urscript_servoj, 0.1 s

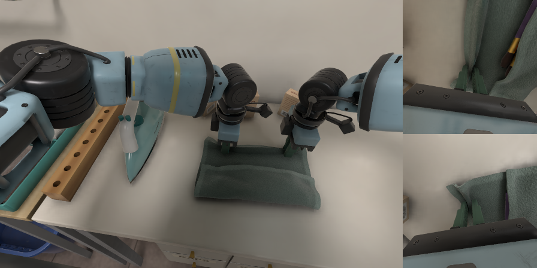R joints 131 29 -120 87 -78 66 -37, 565 -181 836, 1 0 -100, -100 0 -1, 12. L joints 121 5 -106 73 97 -76 -24, 550 -5 835, 0 0 -100, -100 0 0, 13. Torso joints 381. Base. Head 9 49. Camera 200 12 1281, 65 10 -75, 15 -99 0
servoj([2.2832, 0.5070, -2.1002, 1.5269, -1.3599, 1.1551, -0.6436]) # right
rq_move(227) # right
servoj([2.1158, 0.0947, -1.8567, 1.2700, 1.6959, -1.3182, -0.4172]) # left
rq_move(226) # left
set_torso([0.381])
set_base([0.000, 0.000, 0.0000])
set_head([0.1516, 0.8487])

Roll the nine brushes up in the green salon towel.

servoj([2.2798, 0.5075, -2.1020, 1.5298, -1.3574, 1.1573, -0.6426]) # right
rq_move(234) # right
servoj([2.1148, 0.1030, -1.8601, 1.2929, 1.6880, -1.3088, -0.4019]) # left
rq_move(233) # left
set_base([0.000, 0.000, -0.0002])
set_head([0.1545, 0.8487])
